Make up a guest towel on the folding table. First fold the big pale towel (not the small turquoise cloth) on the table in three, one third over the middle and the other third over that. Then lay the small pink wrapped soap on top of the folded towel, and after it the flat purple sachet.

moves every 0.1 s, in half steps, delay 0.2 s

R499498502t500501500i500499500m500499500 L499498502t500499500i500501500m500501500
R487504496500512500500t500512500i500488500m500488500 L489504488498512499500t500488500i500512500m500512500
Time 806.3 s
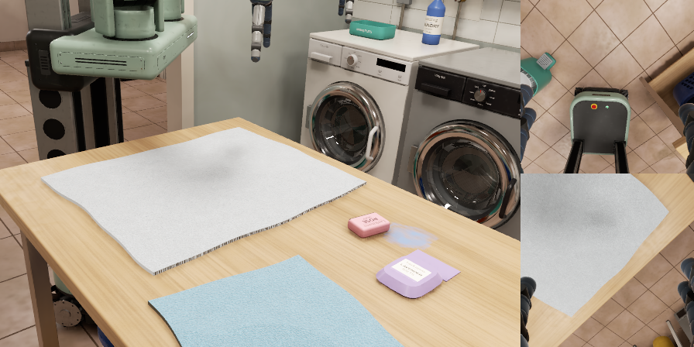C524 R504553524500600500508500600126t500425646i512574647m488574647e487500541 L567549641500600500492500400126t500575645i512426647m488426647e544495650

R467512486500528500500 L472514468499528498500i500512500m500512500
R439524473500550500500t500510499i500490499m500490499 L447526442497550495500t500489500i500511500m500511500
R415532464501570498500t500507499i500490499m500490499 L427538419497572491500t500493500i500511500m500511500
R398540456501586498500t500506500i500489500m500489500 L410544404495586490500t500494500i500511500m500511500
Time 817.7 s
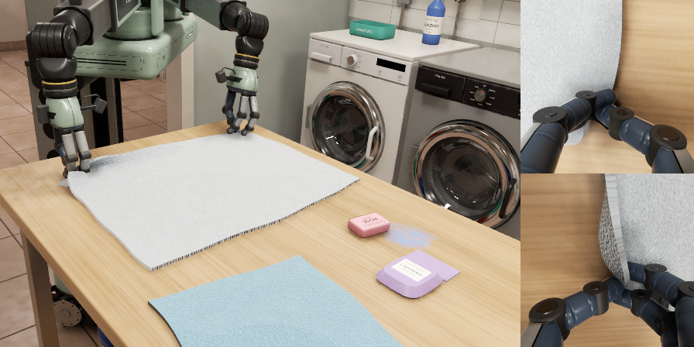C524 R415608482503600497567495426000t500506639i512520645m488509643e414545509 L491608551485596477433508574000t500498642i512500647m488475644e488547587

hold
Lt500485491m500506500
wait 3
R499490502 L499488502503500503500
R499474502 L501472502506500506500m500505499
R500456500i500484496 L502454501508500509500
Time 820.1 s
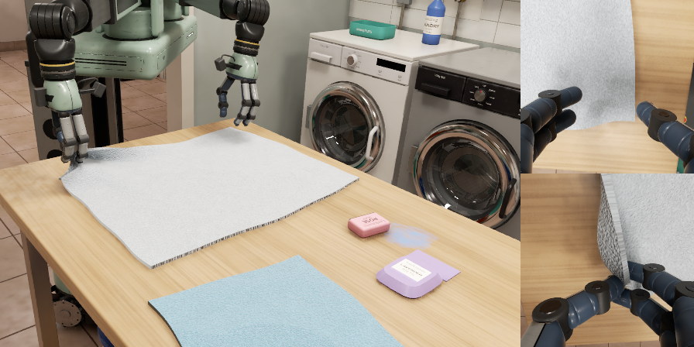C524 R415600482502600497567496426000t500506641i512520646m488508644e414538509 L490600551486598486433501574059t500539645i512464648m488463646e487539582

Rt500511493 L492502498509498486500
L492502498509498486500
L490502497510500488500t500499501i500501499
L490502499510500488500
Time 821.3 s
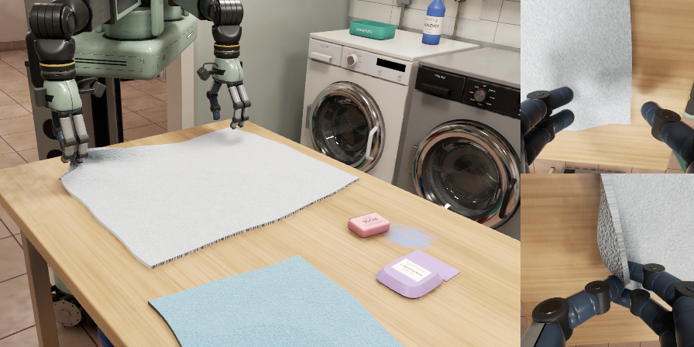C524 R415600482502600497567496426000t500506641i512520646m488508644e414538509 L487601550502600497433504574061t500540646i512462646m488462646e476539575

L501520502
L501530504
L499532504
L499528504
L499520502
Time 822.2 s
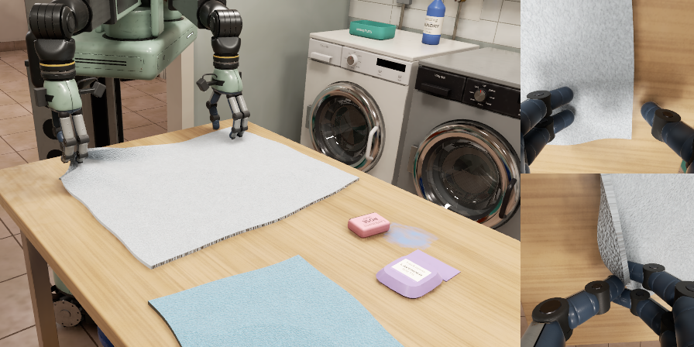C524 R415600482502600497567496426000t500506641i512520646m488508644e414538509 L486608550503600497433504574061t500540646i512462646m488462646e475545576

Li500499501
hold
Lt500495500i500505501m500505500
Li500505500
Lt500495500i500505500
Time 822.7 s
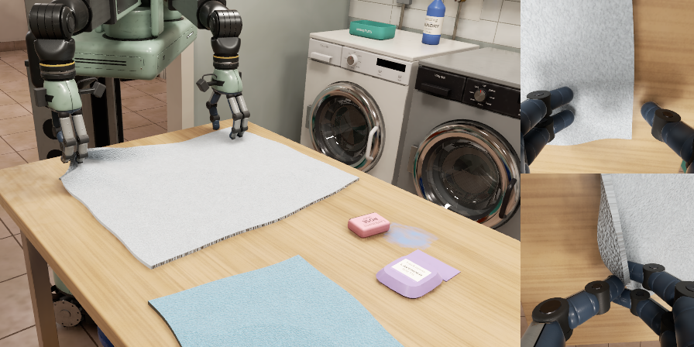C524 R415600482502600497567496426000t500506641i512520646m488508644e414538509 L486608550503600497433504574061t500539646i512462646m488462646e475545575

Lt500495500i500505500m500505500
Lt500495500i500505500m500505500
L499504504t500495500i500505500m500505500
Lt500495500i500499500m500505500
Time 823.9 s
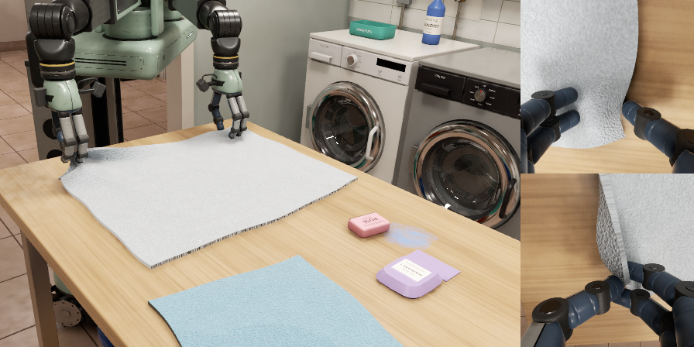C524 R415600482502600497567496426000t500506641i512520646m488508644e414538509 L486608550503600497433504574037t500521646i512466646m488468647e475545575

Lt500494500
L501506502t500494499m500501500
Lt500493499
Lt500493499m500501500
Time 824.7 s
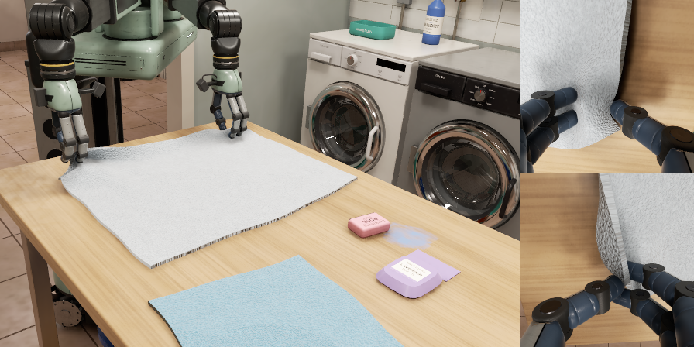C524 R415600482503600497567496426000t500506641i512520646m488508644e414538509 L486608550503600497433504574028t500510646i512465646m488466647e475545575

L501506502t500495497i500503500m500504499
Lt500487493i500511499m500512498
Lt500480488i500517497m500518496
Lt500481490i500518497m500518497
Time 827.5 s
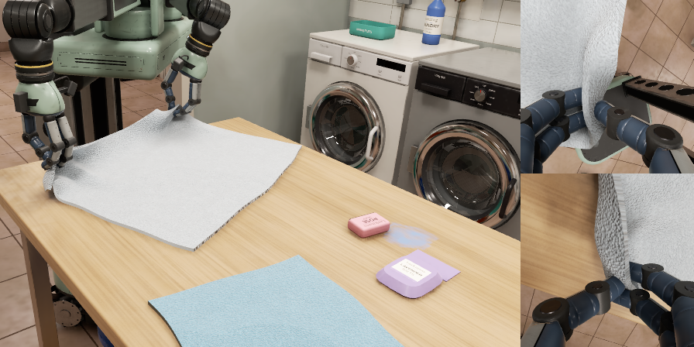C524 R410597466500600500593500462000t500507641i512519646m488508644e411535491 L449597556456590495415460534003t500496643i512476646m488477646e467541583

R500498494500494500500
hold
hold
hold
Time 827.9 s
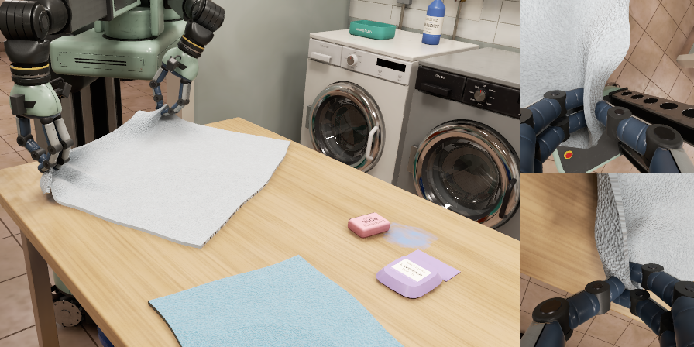C524 R410597464500600500594500467000t500507641i512519646m488508644e411535489 L445597556452587492415456529003t500496643i512476646m488477646e466542585

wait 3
R513486498501500502500 L511488504501500498500
R527474494503500505500 L525476501502502494500
R546462487503500509500 L542462500504504489500
R560456481506500514500 L556456496505506485500
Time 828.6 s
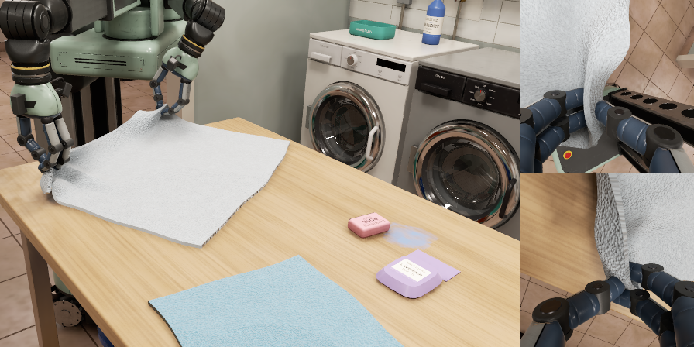C524 R411595463499600500594501467000t500507641i512519646m488508644e413534489 L446596556453588492415457529003t500496643i512476646m488477646e466541585

R574458477507502519500 L566458491505506485500
R581466475509502526500i500483494 L574466485506506487500m500515495
R585480474508500530500 L579478480
R588492473506498535500 L582492477505502497500
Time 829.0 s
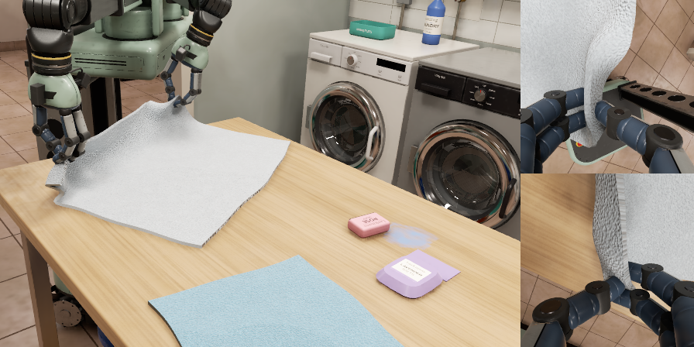C524 R421590460490599504594511466000t500507641i512519646m488508644e426530483 L455590555459591496413463531003t500496643i512476646m488477646e471534581

R586508472503496539500 L583510475503500505500
R583524475498494541500 L581524475500498513500
R576542477493492542500 L574542477497496518500
R568552483488492540500t500511493 L564552482492494520500
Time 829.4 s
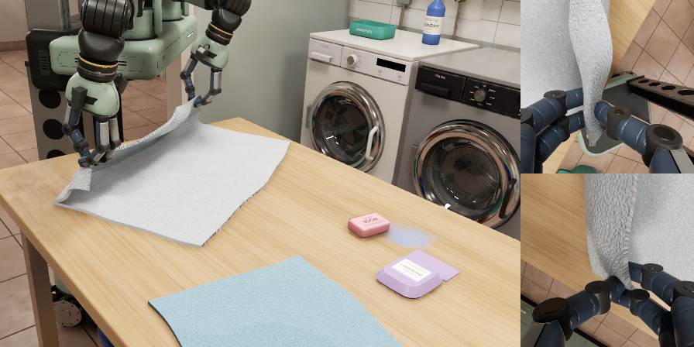C524 R434590455470595506590530468000t500507641i512519646m488508644e447532476 L468590551458591498413461531002t500496643i512476646m488477646e483535575

R552552487486490533500 L550554488488492517500
R538544491487492523500 L536546492488492513500
R522528496491494514500 L520530496491494508500
L511516499494496505500
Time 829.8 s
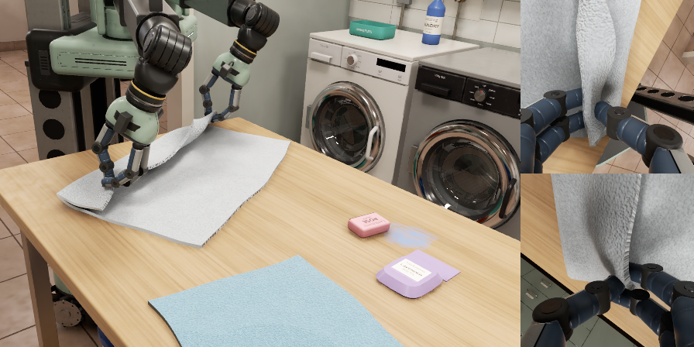C524 R442598452452588499584545470000t500506641i512518646m488508644e463543477 L477598548450586492417454530003t500496643i512476646m488477646e495544575

R504504501
hold
hold
hold
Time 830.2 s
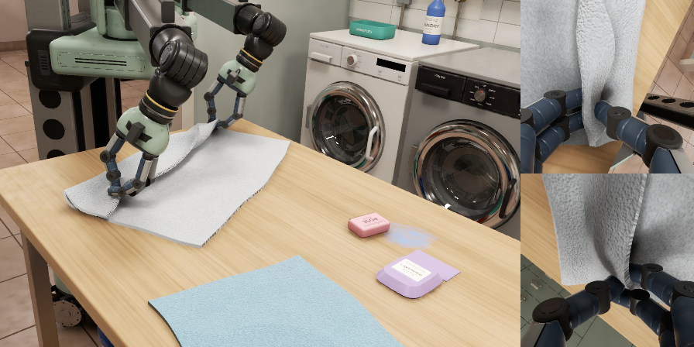C524 R444600452450586496583547470000t500506641i512518646m488508644e466545478 L478601548448585489417453530003t500496643i512476646m488477646e497547576

hold
hold
R498498501 L499496502
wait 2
L500498500
L500498500
hold
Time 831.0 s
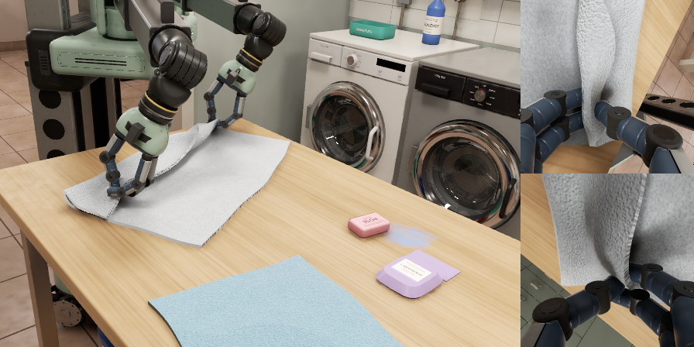C524 R443600452450586496583547470000t500506641i512518646m488508644e466546478 L478601548448585489417453530003t500496643i512476646m488477646e497547576

hold
R508492500496498499500 L501496502
R518488497494496500500 L504494501
R529484494489494501500 L506492500
R538484493487494502500 L508492500
R543494490486492506500 L509496499498498501500
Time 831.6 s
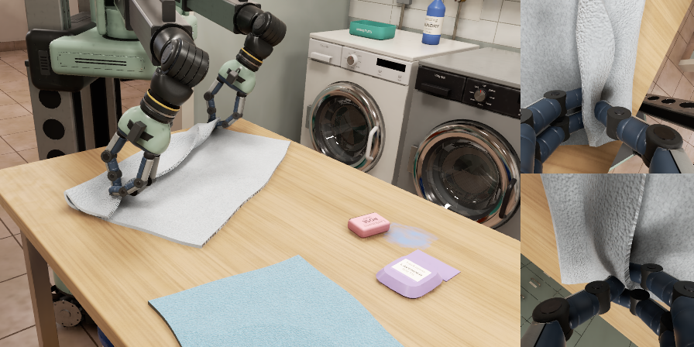C524 R445599451450586493584546470000t500506641i512518646m488508644e467545479 L478600547448585489417453530003t500496643i512476646m488477646e497546576

R543504490484490512500 L510500501495498503500
R536512490485490514500 L508504500
R529514494488492513500 L506504500496498501500
R518508497 L504502499496498501500
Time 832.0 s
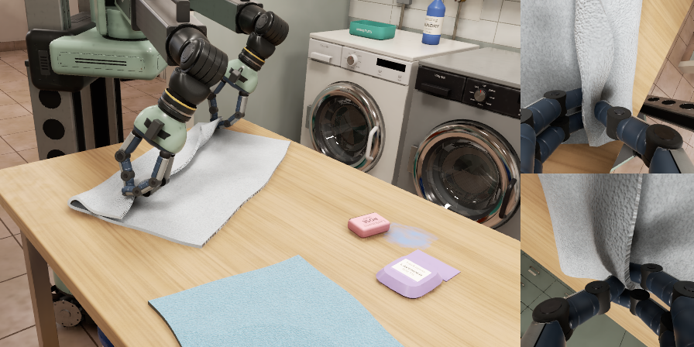C524 R452600449446583484583548470000t500506641i512518646m488508644e475547482 L479600547447584488417453530003t500496643i512476646m488477646e498547576

hold
hold
hold
hold
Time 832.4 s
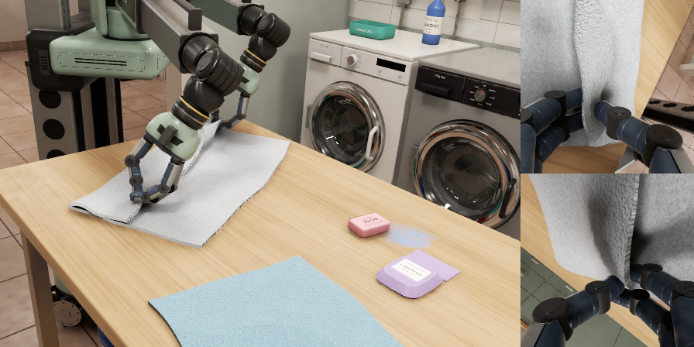C524 R454601449444580480582550471000t500506641i512518646m488508644e478549484 L480601547447584486417453530003t500496643i512476646m488477646e499547577

hold
Rt500491501i500510501m500511502
Rt500490502m500514504
Rt500489502i500511500m500515504
Rt500487503i500511500m500515503
Rt500487503i500511500m500515503
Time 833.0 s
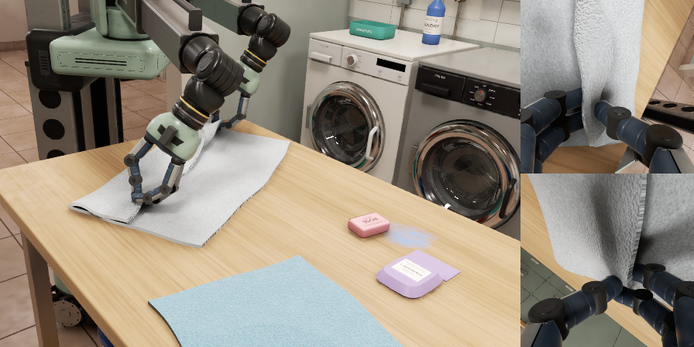C524 R454601449444580480582550471005t500500642i512525647m488517647e478549484 L480601547447584486417453530003t500496643i512476646m488477646e499547577

Rt500486503i500510500m500516502
Rt500486502m500516501
Rt500486501m500516500
Rt500486501m500516500
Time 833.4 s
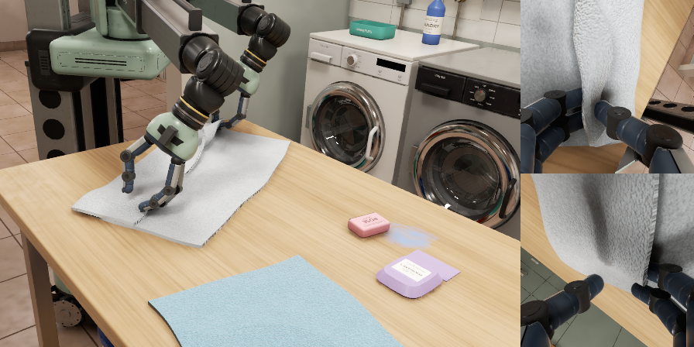C524 R454601449444580480582550471035t500484645i512537647m488535650e478549484 L480601547447584486417453530003t500496643i512476646m488477646e499547577

Rt500486500m500516499
Rt500486500m500516498
Rm500516497
Rm500513498
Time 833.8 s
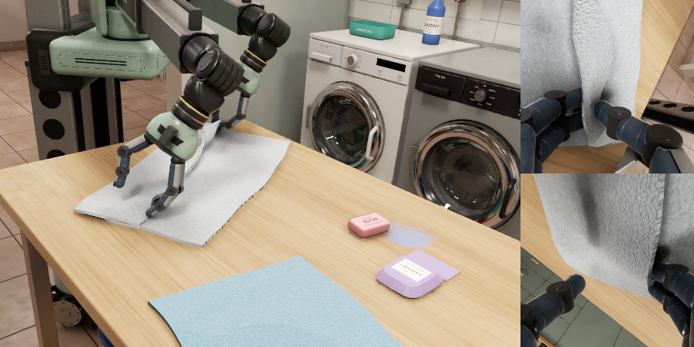C524 R454601449444580480582550470062t500467646i512540647m488552650e478549484 L480601547447584486417453530003t500496643i512476646m488477646e499547577

Rm500511498
Rm500509498
R502500501
hold
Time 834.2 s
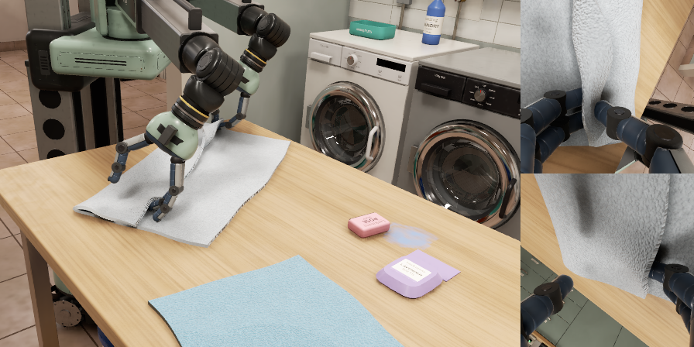C524 R454601449444580480582549470074t500460646i512540647m488562648e477549484 L480601547447584486417453530003t500496643i512476646m488477646e499547577

Lt500486491m500514496
Lt500499497i500507498m500507498
Lt500524503i500495500m500494500
Lt500539503i500487501m500485501
Lt500537503i500484501m500483501
Lt500525500i500489501
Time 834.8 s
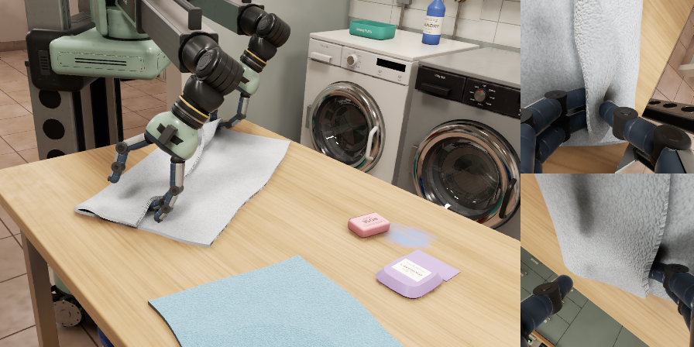C524 R454601449444581480582549470074t500460646i512540647m488563648e477549484 L480601547447584486417453530026t500515645i512472646m488473646e499547577

Lt500511499m500495500
hold
Lt500501500
hold
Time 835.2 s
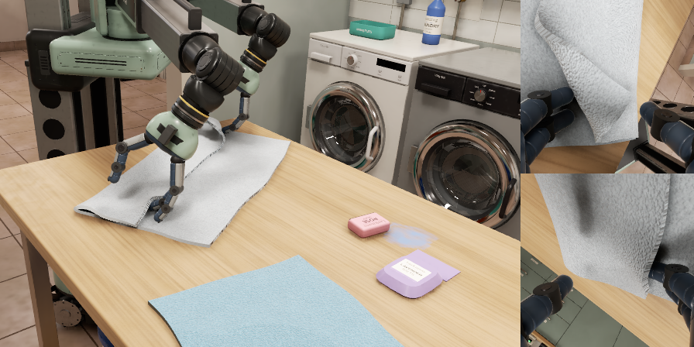C524 R454601449444581480582549470074t500460646i512540647m488563648e477549484 L480601547447584486417453530061t500540646i512462647m488462647e499547577

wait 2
R504500501 L504498501
R516500496498500493500 L520500496496500493500
R535502490495500484500 L539500489490498484500
R556500482490500472500 L565500480482498476500
R570498477486498462500 L583500473478496470500
R577492473483498459500 L595496470473496467500
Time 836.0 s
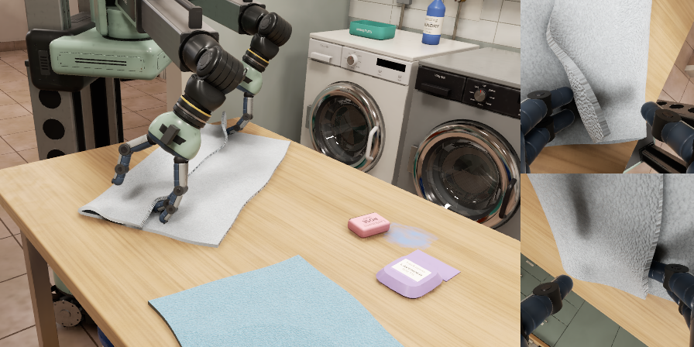C524 R458601447450584478585543469076t500460646i512540647m488565648e478548483 L485601545453586482414460531061t500540646i512462647m488462647e500546578

R579488474483498459500 L600490468470494468500
R580484472482500463500m500501500 L602484468468494469500
R577482473481500465500 L598482465467492471500
R574486470481498467500 L593486462470486470500
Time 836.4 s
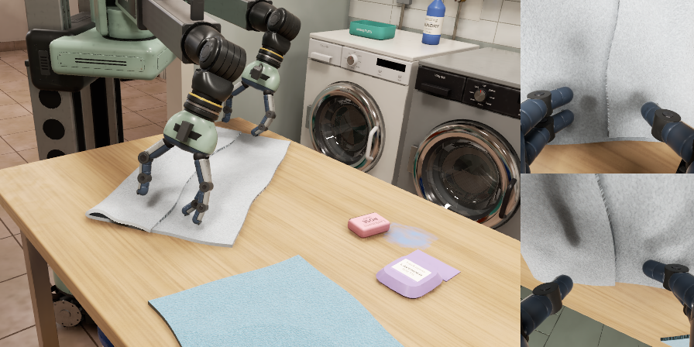C524 R471600443469590470592521467077t500460646i512540647m488569647e479544484 L500600539469589467408480534061t500540646i512462647m488462647e505544580

R566492470481498467500 L586492459473480467500
R552498472482498471500 L566500462480478471500
R538502478486500479500 L547504468484478476500
R523502486490500486500 L527502479490486484500
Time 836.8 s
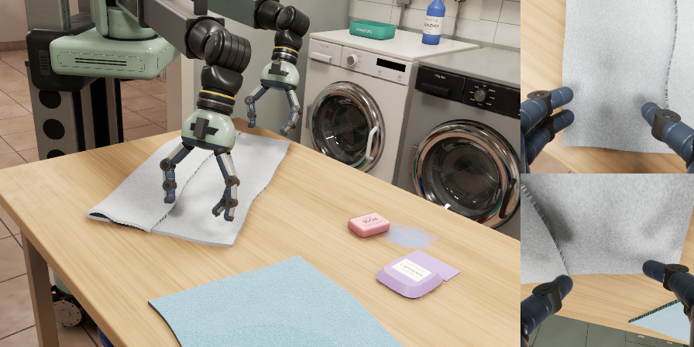C524 R482599437485591461594501466078t500460646i512540647m488569647e480542484 L515599533487587452404500527061t500540646i512462647m488462647e508544582

L514500490
hold
L502498501501498498500
hold
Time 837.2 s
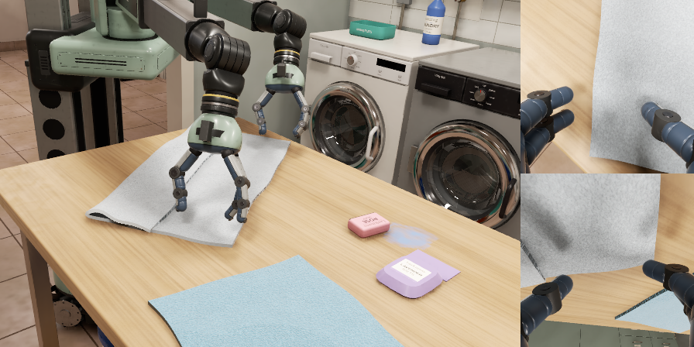C524 R485600435490590457594494466078t500460646i512540647m488569647e480543484 L518600530495585448403507521061t500540646i512462647m488462647e507545582

hold
hold
R509500505500496500500t500501500i500499500m500494500 L499500502502496501500
R519502508500494500500m500488500 L499502502502494501500
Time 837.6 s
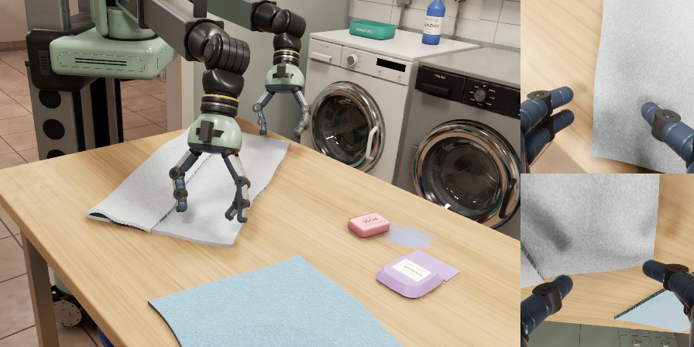C524 R485600435490590457594494466078t500460646i512540647m488569647e480543484 L518600530496586449402508521061t500540646i512462647m488462647e506545582

R528504513500492500500m500489500 L499504504504492499500
R529504513500492500500m500489500 L499506504506490500500
R529504513501492498500m500489500 L499506504506490500500
R530504511501492498500m500489500 L497506503506490500500
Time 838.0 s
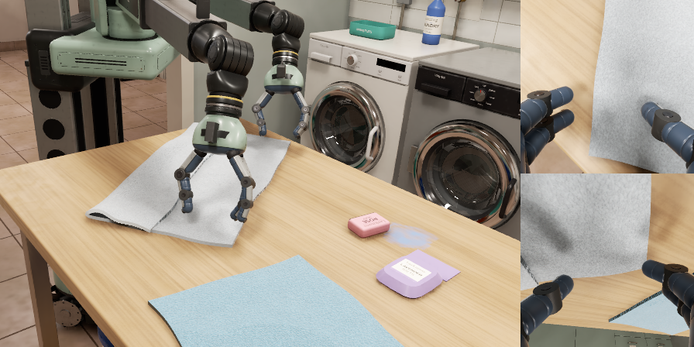C524 R488601437492590457595494470070t500460646i512539647m488557647e482544486 L518600530498587450402507517061t500540646i512462647m488462647e505545581

R526502510501492498500m500489500 L499504502506492500500
R522502509m500495500 L498502501504492499500
R515500507500496500500t500506499i500495499 L499500502
Rt500500499i500499500m500496500 L499500502502498501500
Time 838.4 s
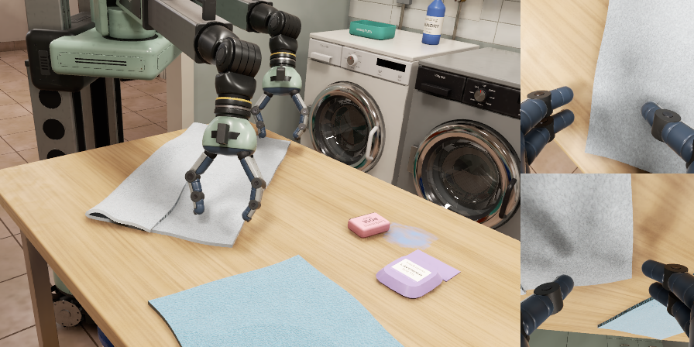C524 R492602438494590457596493474064t500460646i512539647m488544647e484545487 L518602530500588453401507512061t500540646i512462647m488462647e504546580

Rt500499500m500495500
Ri500502500
Rm500497500
R499496502
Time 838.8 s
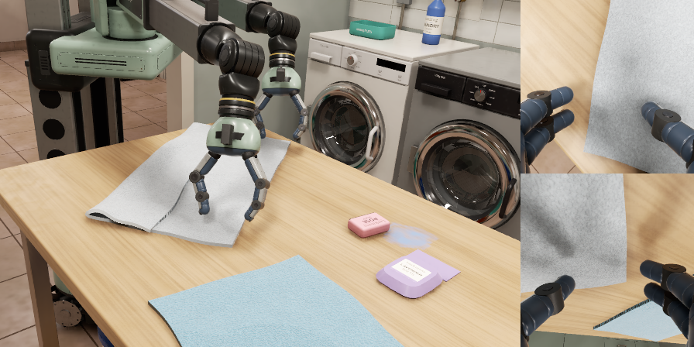C524 R493602438495590457596493475061t500461646i512538647m488540647e485545487 L518602530501589454401507511061t500540646i512462647m488462647e504546579

R499498502
R499506502 L499506502
R499516502 L499516502
R499524502498500499500 L499524502
R499524502 L499526502
R499520502 L499522502
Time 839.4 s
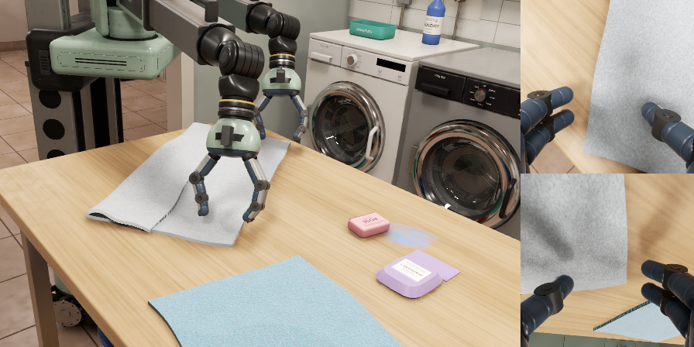C524 R493603438495590457596493475061t500461646i512538646m488539647e485547487 L518603530500589454401506511061t500540646i512462647m488462647e504547579

R499516502 L499516502
L499510502
L499504502
hold
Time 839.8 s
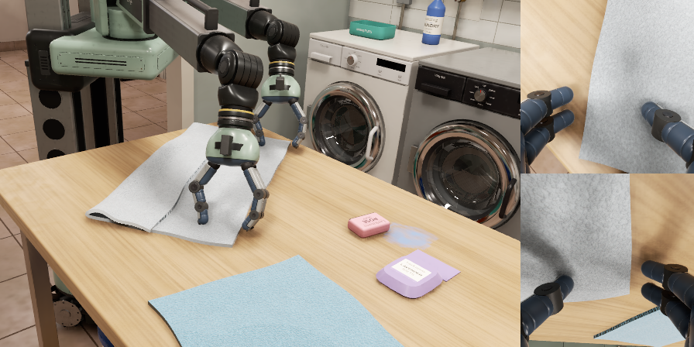C524 R493607438495590456596493475061t500461646i512538646m488539647e485549487 L518607530500589454401506511061t500540645i512462647m488462647e504550579

Rt500499500
hold
hold
Lt500501500
R500504500 L500504500
R500506500
Rt500498500 L500506500
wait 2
Rt500505500i500495500m500495499 Lt500495501i500505500m500505500
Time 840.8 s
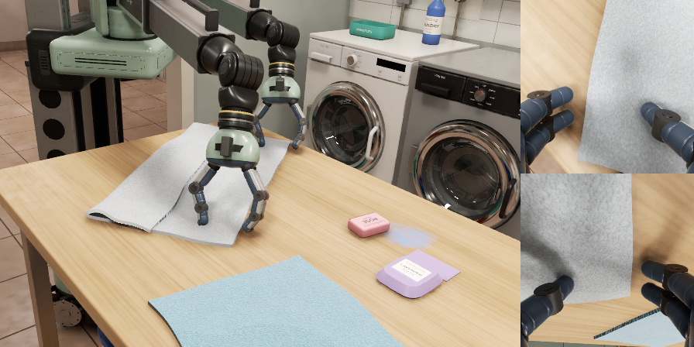C524 R493607438494590456596494475061t500461645i512538646m488539647e485550487 L518607530500589454401506511060t500539645i512462647m488462647e504550579

Rm500495499
Ri500495500m500495500 Lt500495500i500505500m500505500
Rt500505500i500495500m500495500 Lt500495500i500505500m500505500
Ri500495500 Lt500495500i500505500m500505500
Ri500495500m500495500 Lt500495500i500505500m500505500
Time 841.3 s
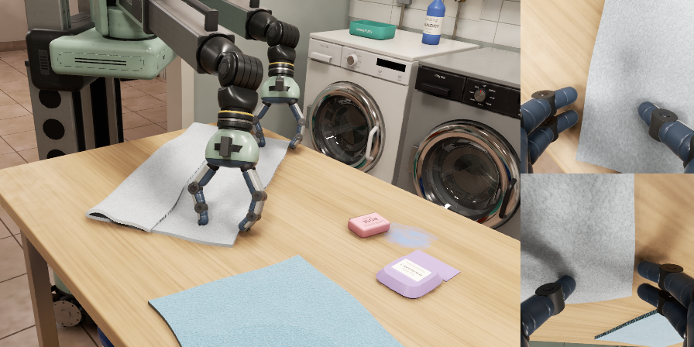C524 R493607438494590456596494474054t500463645i512534646m488534646e485550487 L517607530500589454401506512053t500536645i512466647m488466647e504550579

Rt500504500i500495500m500496500 Lt500495500i500505500m500505500
R504506499t500505500i500495500m500496500 Lt500495500i500506500m500505500
Ri500495500m500496500 L502508499t500495500i500506500m500505500
Rt500499500i500495500m500496500 Lt500499500i500506500m500505500
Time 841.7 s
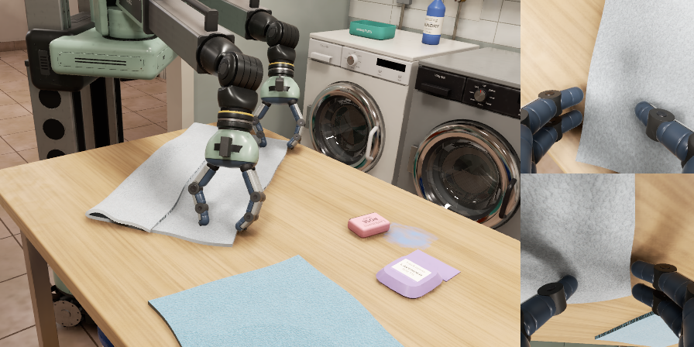C524 R493607438494590456596494474047t500465645i512528647m488529646e485550487 L517607530500589454401506512045t500533646i512472647m488470647e504550579

R502508499i500495500m500496500 L502508501501500498500t500501500i500506500m500506500
Ri500495500m500496500 Li500506500
R500508500i500495500m500496501 Li500506500m500506500
Ri500495500m500496501 L500508500i500506500m500506500
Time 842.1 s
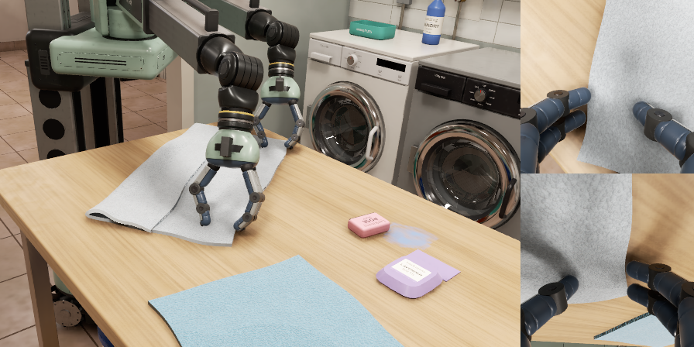C524 R493607438495589456596493475043t500465645i512524647m488525646e485550487 L518607530500589454401506511039t500532645i512479647m488473647e504550579

Ri500494500m500495500 Li500506500m500506500
Ri500499500m500494500 Li500506500m500507499
Rm500494500 Li500506500m500507499
Rm500494500 Li500506500m500507499
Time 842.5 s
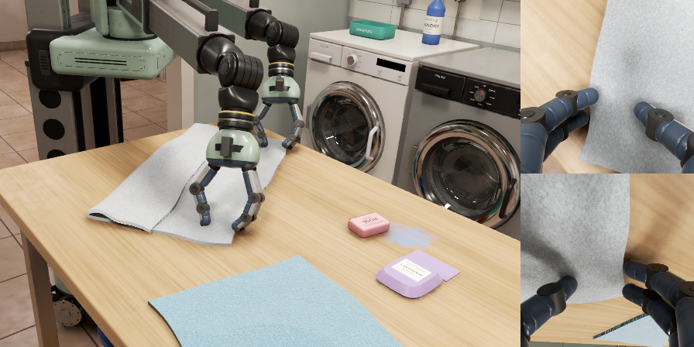C524 R493607438495589456596493475040t500464645i512523647m488520647e485550487 L518607530501589454401507511035t500533645i512486647m488475647e504550579

Rm500494500 Li500506500m500506500
Rm500494500 Li500506500m500506500
Rt500499501m500494500 Li500506499
Rm500494500 L500510500i500506499m500507499
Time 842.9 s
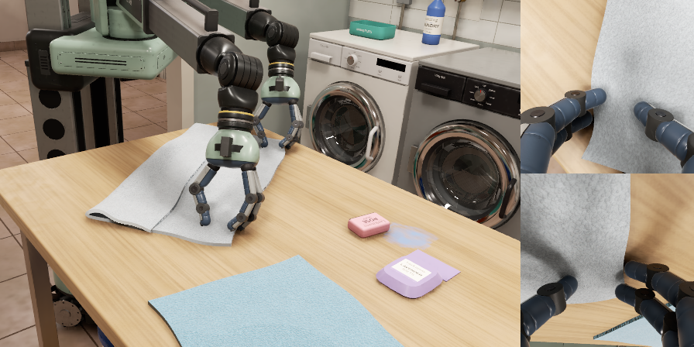C524 R493607438495589456596493475037t500465645i512524647m488513647e485550487 L518607530501589454401507511030t500533645i512493647m488479647e504550579

Rm500494500 Lm500507499
R500510500m500494500 Li500503500m500507499
Rm500494499 Lm500507499
Rt500505500i500495499m500496498
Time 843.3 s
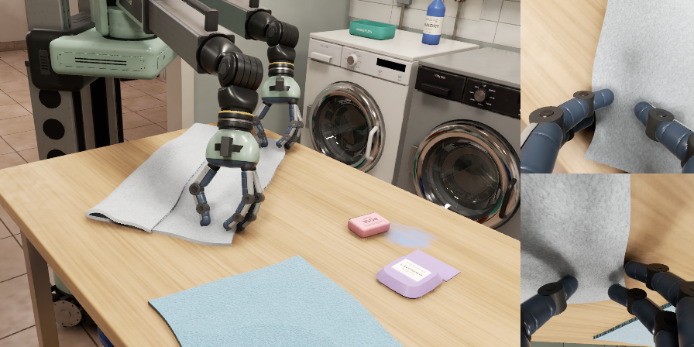C524 R493607438495589456596493474033t500465645i512524647m488506647e485550487 L518607530501589454401507511027t500533646i512499646m488481647e504550579

R500508500t500513498i500489497m500492495 Lm500507499
Rt500522495i500483495m500487493
Rt500522493i500483494m500487493
R502508501t500519494i500485495m500488495 Lt500496500i500503499m500504499
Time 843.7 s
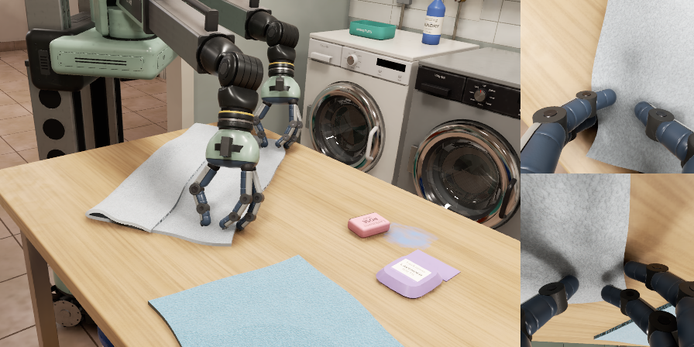C524 R493607438494590456596493474023t500469645i512519646m488499644e485550487 L518607530501589454401507511025t500533646i512500647m488483647e504550579

R502510501t500516495i500487496m500489496 L498508501t500487497i500509496m500510496
Ri500488496 Lt500479494i500514492m500516493
Rt500514496i500488496 L500508500t500478493i500513492m500517493
Ri500487496 Lt500484495i500508495m500513495
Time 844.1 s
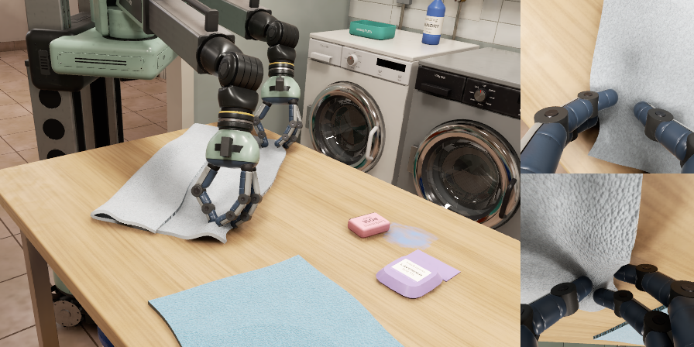C524 R493607438495589456596493475007t500479642i512512644m488494643e485550487 L518607530501589454401507512014t500527644i512505644m488488645e503551579

Rt500514496 Lm500510498
Rm500490494 Lt500490497m500508498
Rt500514495i500487495 Lm500508497
Rt500515495i500486495 Lt500489496m500508497
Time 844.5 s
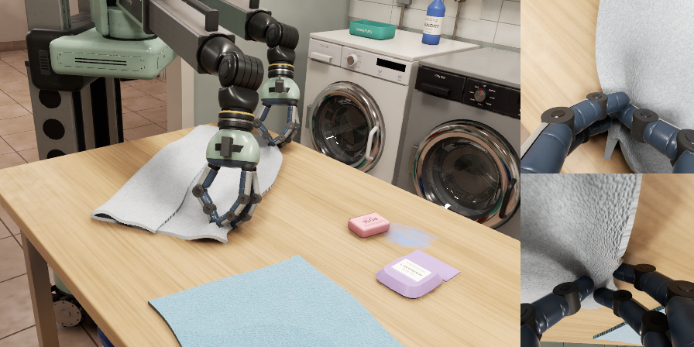C524 R493607438495589456596493474006t500480643i512512645m488494644e485550487 L518608530501589454401507511000t500516642i512510641m488498643e504551579

hold
Lm500508497
Lm500508497
hold
Lm500508496
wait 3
R498506499 L499498502
